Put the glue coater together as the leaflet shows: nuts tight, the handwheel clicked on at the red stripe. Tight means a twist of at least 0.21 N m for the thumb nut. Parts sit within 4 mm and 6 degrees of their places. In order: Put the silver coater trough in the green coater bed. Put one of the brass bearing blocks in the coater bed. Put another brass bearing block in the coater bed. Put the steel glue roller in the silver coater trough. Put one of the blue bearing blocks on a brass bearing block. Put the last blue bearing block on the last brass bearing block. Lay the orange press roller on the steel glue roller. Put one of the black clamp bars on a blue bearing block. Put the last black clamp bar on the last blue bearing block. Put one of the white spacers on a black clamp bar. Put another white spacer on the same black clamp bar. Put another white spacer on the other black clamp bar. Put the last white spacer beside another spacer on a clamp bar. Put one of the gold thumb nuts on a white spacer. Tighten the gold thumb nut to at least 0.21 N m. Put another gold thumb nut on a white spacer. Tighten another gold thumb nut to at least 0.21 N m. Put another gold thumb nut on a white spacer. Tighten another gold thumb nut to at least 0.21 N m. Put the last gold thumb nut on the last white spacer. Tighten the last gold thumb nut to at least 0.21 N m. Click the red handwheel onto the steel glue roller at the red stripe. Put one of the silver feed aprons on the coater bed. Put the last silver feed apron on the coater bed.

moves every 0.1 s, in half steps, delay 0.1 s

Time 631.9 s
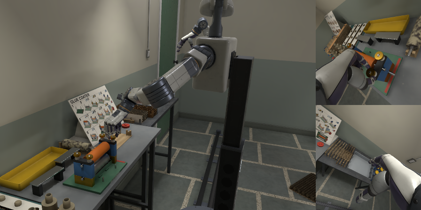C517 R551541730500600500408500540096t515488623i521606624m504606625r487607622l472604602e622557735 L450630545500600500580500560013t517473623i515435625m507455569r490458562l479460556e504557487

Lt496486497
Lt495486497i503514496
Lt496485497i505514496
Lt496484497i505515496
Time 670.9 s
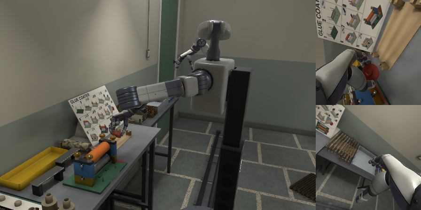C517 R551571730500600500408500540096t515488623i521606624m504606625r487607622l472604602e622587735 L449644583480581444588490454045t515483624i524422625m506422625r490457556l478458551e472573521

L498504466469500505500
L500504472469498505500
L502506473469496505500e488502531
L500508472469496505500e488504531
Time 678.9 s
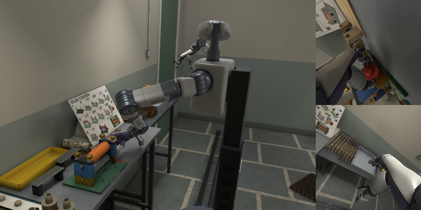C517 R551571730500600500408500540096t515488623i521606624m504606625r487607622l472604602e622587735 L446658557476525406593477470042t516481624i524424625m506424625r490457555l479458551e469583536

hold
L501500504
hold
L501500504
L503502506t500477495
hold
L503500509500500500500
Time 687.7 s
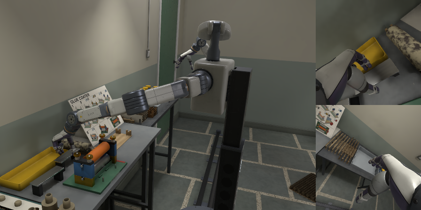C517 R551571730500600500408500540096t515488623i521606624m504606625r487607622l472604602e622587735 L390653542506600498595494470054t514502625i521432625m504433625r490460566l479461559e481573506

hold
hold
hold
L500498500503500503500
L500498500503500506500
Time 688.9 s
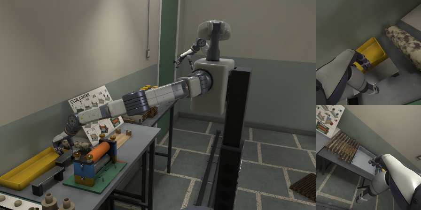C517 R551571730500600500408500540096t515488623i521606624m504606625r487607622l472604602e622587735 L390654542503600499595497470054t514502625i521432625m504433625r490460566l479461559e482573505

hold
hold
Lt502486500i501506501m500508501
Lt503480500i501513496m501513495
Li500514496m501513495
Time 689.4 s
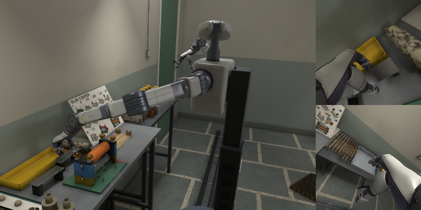C517 R551571730500600500408500540096t515488623i521606624m504606625r487607622l472604602e622587735 L390654542503600499595497470044t515495625i521436626m504437626r490460566l479461559e482574504

Lt502481498i499513495m501513494
Lt502474497i499513495m500512494
Li499513495m500512493
Lt500474497
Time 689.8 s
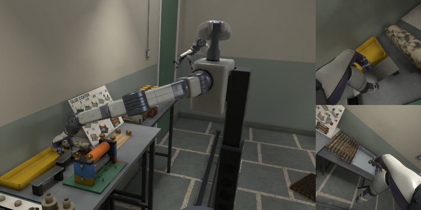C517 R551571730500600500408500540096t515488623i521606624m504606625r487607622l472604602e622587735 L390654542503600499595497470038t518494625i522440624m504441624r490460566l479461559e482574505

Lm501511494
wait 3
L500498500
L500496500
hold
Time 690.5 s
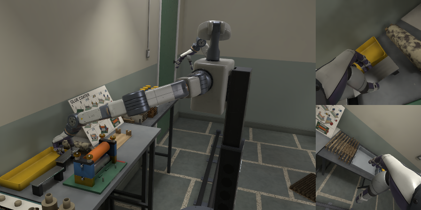C517 R551571730500600500408500540096t515488623i521606624m504606625r487607622l472604602e622587735 L390654542503600499595497470038t518494625i522441624m504442623r490460566l479461559e482574505

hold
hold
L500492500
L501484501
L501474501
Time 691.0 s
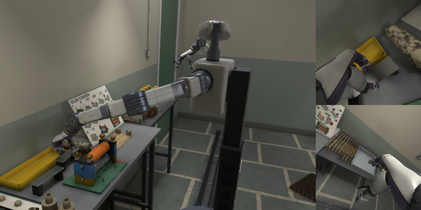C517 R551571730500600500408500540096t515488623i521606624m504606625r487607622l472604602e622587735 L390653542503600499595497470038t518494625i522441624m504442623r490460566l479461559e482573504

L504466499
L517464492500502497500
L528466483499504496500
L541476476499506493500
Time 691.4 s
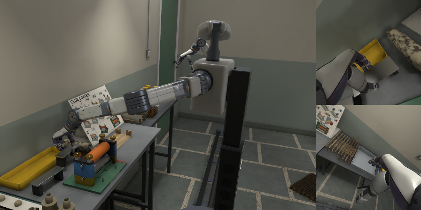C517 R551571730500600500408500540096t515488623i521606624m504606625r487607622l472604602e622587735 L393647541504600499595496470038t518494625i522441624m504442623r490460566l479461559e485570500

L548484472500508492500
L551488472502508490500
L551490475500508492500
L548496478500506492500
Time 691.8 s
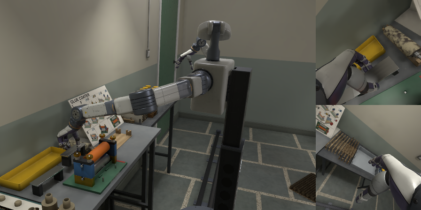C517 R551571730500600500408500540096t515488623i521606624m504606625r487607622l472604602e622587735 L403644535510600499593490464038t518494625i522441624m504442623r490460566l479461559e492568492

L544500479499504493500
L537502481
L531504483500502497500
L523504489
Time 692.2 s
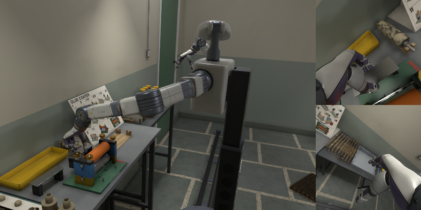C517 R551571730500600500408500540096t515488623i521606624m504606625r487607622l472604602e622587735 L412644531513599498592487462038t518494625i522441624m504442623r490460566l479461559e498567487

L516502493
L509500497
hold
hold
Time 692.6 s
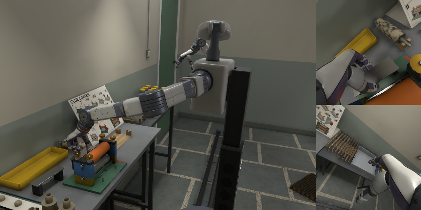C517 R551571730500600500408500540096t515488623i521606624m504606625r487607622l472604602e622587735 L415644529514599498591487461038t518494625i522441624m504442623r490460566l479461559e500567486

hold
L500500500503498500500
L501502496506498500500
L500504494506498500500
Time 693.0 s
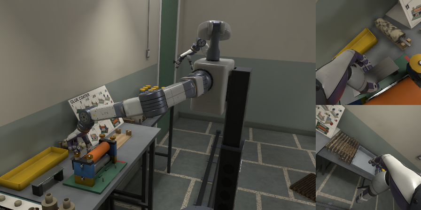C517 R551571730500600500408500540096t515488623i521606624m504606625r487607622l472604602e622587735 L415645529514599499592487462038t518494625i522441624m504442623r490460566l479461559e500567486

L500506494
L499506499
L500506500
L501504501
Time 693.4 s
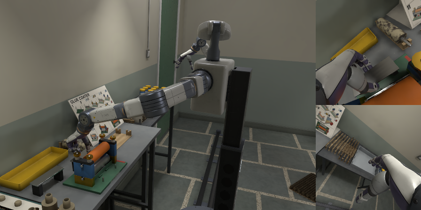C517 R551571730500600500408500540096t515488623i521606624m504606625r487607622l472604602e622587735 L414646528514599501592488462038t518494625i522441624m504442623r490460566l479461559e500567486

L501504501
L500504500
L500504500
L501504499501500501500
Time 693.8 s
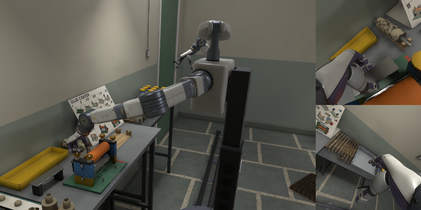C517 R551571730500600500408500540096t515488623i521606624m504606625r487607622l472604602e622587735 L415647528514599501592488462038t518494625i522441624m504442623r490460566l479461559e500568486

L503504500
L504504499500500503500
L503504500500500503500
L501506499500500503500
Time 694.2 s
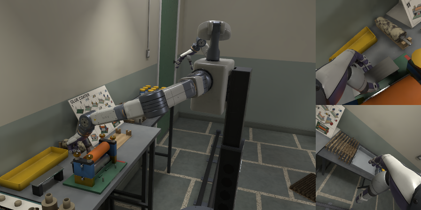C517 R551571730500600500408500540096t515488623i521606624m504606625r487607622l472604602e622587735 L415648528512599502592490462038t518494625i522441624m504442623r490460566l479461559e500568485

L501506499501500504500
L503506500
L503506500501500501500
L501504501501500501500
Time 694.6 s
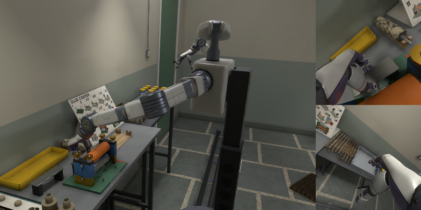C517 R551571730500600500408500540096t515488623i521606624m504606625r487607622l472604602e622587735 L415650528510599503592492462038t518494625i522441624m504442623r490460566l479461559e501568485

L501504501500500503500
L501504501500500503500
L500506500
hold
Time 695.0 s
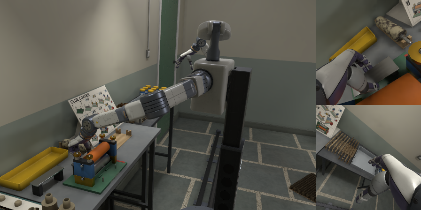C517 R551571730500600500408500540096t515488623i521606624m504606625r487607622l472604602e622587735 L415651529508600503592494462038t518494625i522441624m504442623r490460566l479461559e501568485

L500504500
hold
L500504500
hold
L500500500
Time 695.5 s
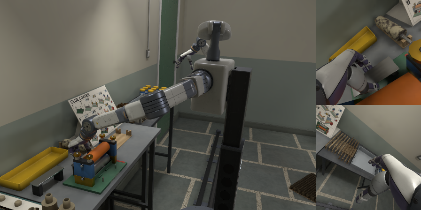C517 R551571730500600500408500540096t515488623i521606624m504606625r487607622l472604602e622587735 L415652528508600503592494462038t518495624i522441624m504442623r490460566l479461559e501568485

hold
L500500500
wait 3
Lt497491500i500502498m500500499
Lt495514499i499494500m500493499
Lt494514499i499491501m501493499
Lt496515498i498486503m501493499
Lt498503499i499486502m500491500
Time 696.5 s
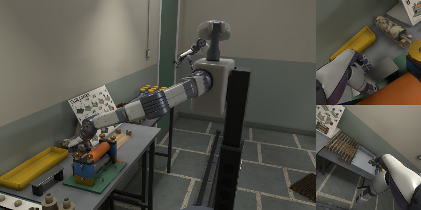C517 R551571730500600500408500540096t515488623i521606624m504606625r487607622l472604602e622587735 L415652528508600503592494462057t513507624i521434624m504436622r490460566l479461559e501568485

Lt499495500i500486501m500489502
Lt500492501i501486500m500489503
Lt500493501i501486500m500494503
Li500488499
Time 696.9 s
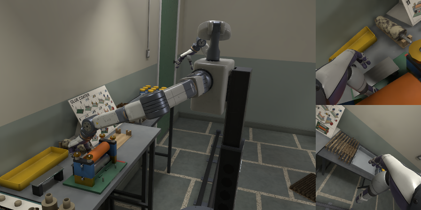C517 R551571730500600500408500540096t515488623i521606624m504606625r487607622l472604602e622587735 L415652528508600503592494462069t513503624i521415626m504423624r490460566l479461559e501568485

Lt500497500i500491499
Li500494499
Li500497500
hold
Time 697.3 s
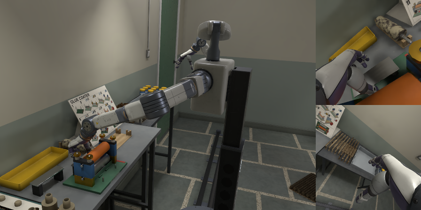C517 R551571730500600500408500540096t515488623i521606624m504606625r487607622l472604602e622587735 L415652528508600503592494462071t513499624i521403625m504422625r490460566l479461559e501568485

L500498500500500497500
L500494500499500493500
L497490500497500491500
L494488500497500491500
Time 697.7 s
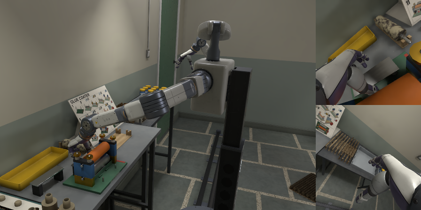C517 R551571730500600500408500540096t515488623i521606624m504606625r487607622l472604602e622587735 L415651528512599502592490462072t513499624i521403625m504422625r490460566l479461559e500568486

L490484501497500494500
L489480503
L486480500
L487480498
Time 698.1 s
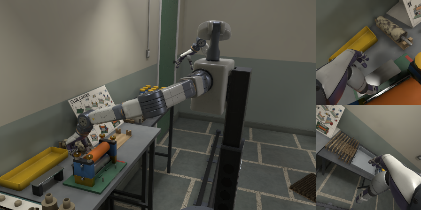C517 R551571730500600500408500540096t515488623i521606624m504606625r487607622l472604602e622587735 L413647528515599501592487462072t513499624i521403625m504422625r490460566l479461559e498568487

L487478498
L486478497
L486480497
L489482494
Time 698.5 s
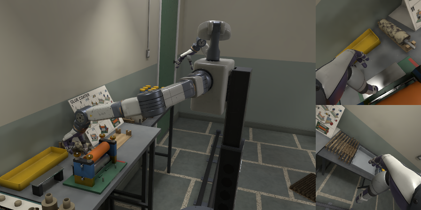C517 R551571730500600500408500540096t515488623i521606624m504606625r487607622l472604602e622587735 L410643528515599501592487462072t513499624i521403625m504422625r490460566l479461559e498568488

L493488496
hold
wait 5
L500502500
hold
